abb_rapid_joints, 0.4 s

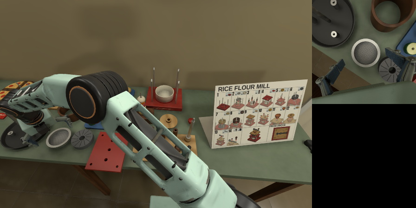R joints -54 58 26 62 -34 53 38, 327 645 52, 17 19 -97, 73 -68 0, 138. Torso joints 380. Base. Head 4 46. Camera 0 141 638, 69 5 -72, 7 -100 0
MoveAbsJ [-54.4,57.8,26.0,61.8,-34.0,53.1,37.7], vmax, fine, tool0;
g_MoveTo 138.0;
Set_torso [380.3];
Set_base [0.0,0.0,0.0];
Set_head [4.0,46.1];

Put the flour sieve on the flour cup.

MoveAbsJ [-54.3,59.9,25.1,62.1,-34.6,50.5,37.9], vmax, fine, tool0;
Set_base [-0.1,0.0,0.0];
Set_head [4.1,46.0];
